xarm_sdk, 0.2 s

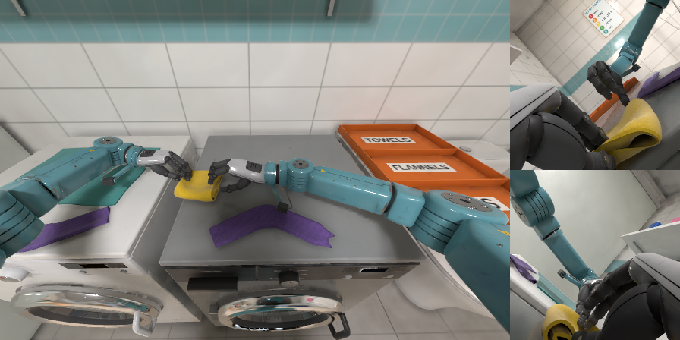R 547 103 56, 10 76 -65, 8 64 76, 27, tips 15 26 124, 21 67 126, 4 67 125. L 601 217 34, -2 -65 -76, 3 76 -65, 5, tips 15 -33 125, 22 -52 126, 7 -53 127. Base. Head 0 40. Camera 209 0 394, 76 0 -65, 0 -100 0
right.set_servo_cartesian([547.3, 102.6, 55.6, 130.3, 0.4, 172.8])
right.set_gripper_position(235)
right.move_thumb(15.1, 25.8, 124.2)
right.move_index(20.8, 67.2, 125.7)
right.move_middle(4.2, 67.4, 125.1)
left.set_servo_cartesian([600.9, 216.6, 33.9, -139.5, 0.2, 177.6])
left.set_gripper_position(42)
left.move_thumb(15.4, -32.5, 125.4)
left.move_index(21.7, -52.0, 126.2)
left.move_middle(7.4, -52.7, 126.7)
base.move(0.0, 0.0, 0.0)
head.move(0.0, 40.2)

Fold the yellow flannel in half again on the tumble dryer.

right.set_servo_cartesian([542.2, 114.6, 49.6, 130.3, 0.4, 172.8])
right.set_gripper_position(237)
right.move_thumb(15.1, 25.9, 124.2)
right.move_index(20.9, 67.8, 125.6)
right.move_middle(4.2, 67.6, 125.2)
left.set_servo_cartesian([600.9, 216.6, 33.7, -139.5, 0.2, 177.5])
left.set_gripper_position(0)
left.move_thumb(19.6, -70.8, 107.7)
left.move_index(18.2, -26.7, 113.3)
left.move_middle(4.7, -38.4, 118.6)
base.move(0.0, -0.1, 0.0)
head.move(0.1, 40.1)
